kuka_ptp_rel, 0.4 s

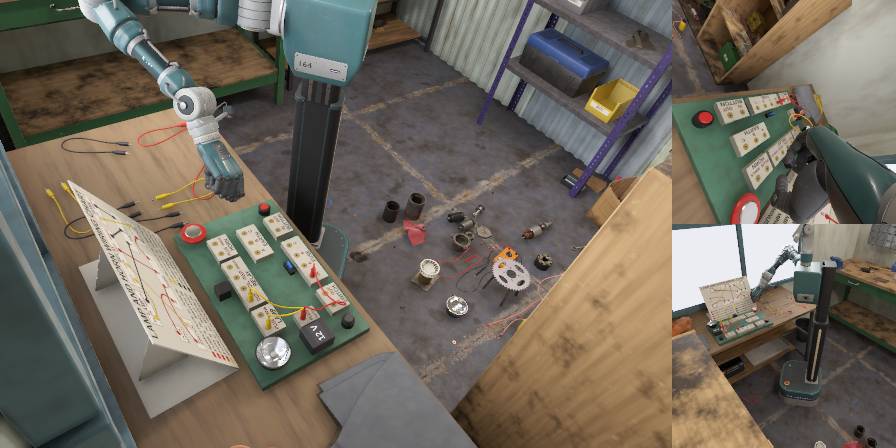R joints 103 66 -127 131 50 -31 9, 436 -129 932, 31 -11 -94, 35 94 1, 7, tips 17 31 107, 18 63 108, 6 44 74, -10 40 66, -21 39 59. Torso joints 725. Base. Camera 1211 182 1791, -67 -3 -74, -19 97 14

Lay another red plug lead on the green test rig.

PTP_REL {A1 -1.65, A2 14.26, A3 2.19, A4 -0.30, A5 31.09, A6 -4.13, A7 -29.13}
GRIP(7.7)
SET_torso({t1 -3.0})
